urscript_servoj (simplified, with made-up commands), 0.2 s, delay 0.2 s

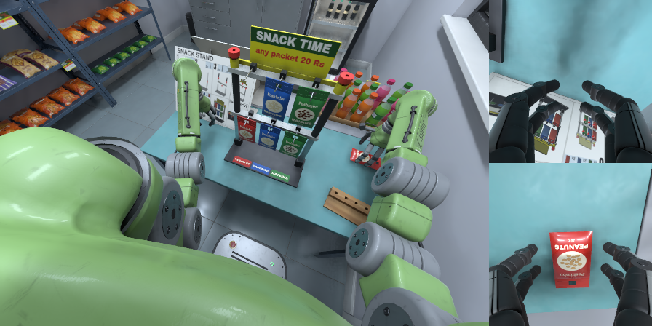R joints 9 48 38 11 40 -118 35, 678 -291 46, 0 0 -100, 100 -7 0, 95, tips 19 -56 147, 18 56 147, -18 56 147, -18 -56 147. L joints 26 2 73 46 58 -144 -37, 533 417 91, 16 6 -99, -37 93 0, 32, tips 18 24 147, 18 -24 147, -18 -24 146, -18 24 146. Torso joints 556. Base. Camera 97 28 637, 47 21 -86, 40 -92 0
right: servoj([0.1553, 0.8348, 0.6579, 0.1872, 0.6946, -2.0631, 0.6138])
right: rq_move(62)
right: set_thumb([0.019, -0.056, 0.147])
right: set_index([0.018, 0.056, 0.147])
right: set_middle([-0.018, 0.056, 0.147])
right: set_ring([-0.018, -0.056, 0.147])
left: servoj([0.4623, 0.0336, 1.2747, 0.7987, 1.0136, -2.5112, -0.6487])
left: rq_move(191)
left: set_thumb([0.018, 0.024, 0.147])
left: set_index([0.018, -0.024, 0.147])
left: set_middle([-0.018, -0.024, 0.146])
left: set_ring([-0.018, 0.024, 0.146])
set_torso([0.556])
set_base([0.000, 0.000, 0.0000])

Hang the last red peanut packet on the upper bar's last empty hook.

right: servoj([0.1551, 0.8237, 0.6523, 0.1952, 0.6869, -2.0490, 0.6058])
right: rq_move(61)
left: rq_move(190)
left: set_middle([-0.018, -0.024, 0.147])
left: set_ring([-0.018, 0.024, 0.147])
set_base([0.000, 0.000, -0.0001])
